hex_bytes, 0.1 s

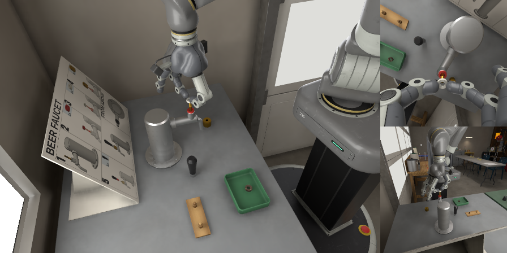R -30 473 589, 0 100 0, -64 0 77, 12, tips 0 -20 158, 30 100 174, 0 15 160, -30 100 174. Camera 678, -4 70 71, 100 6 0

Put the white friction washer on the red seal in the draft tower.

802801820800800800FFF800800800800800800800800800800800800
